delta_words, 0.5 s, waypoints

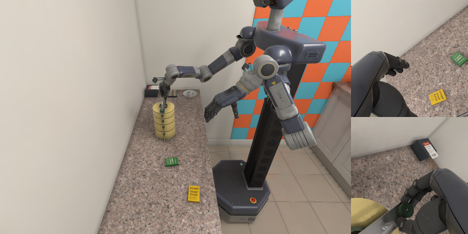R -94 614 1099, 0 100 0, -45 0 89, 22, tips 15 25 124, 24 61 126, 6 62 125, -10 40 66, -21 39 60. L 173 437 606, 0 100 0, 100 0 -3, 96, tips 15 12 123, 21 -106 124, 4 -106 125, -13 -107 122, -28 -104 102. Base. Camera 872, -2 58 81, 100 3 0

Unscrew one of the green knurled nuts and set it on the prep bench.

R near 1 ccw 19 close 18t501511498i499496498m500493499r500500496l501501496 L right 0 B500500500
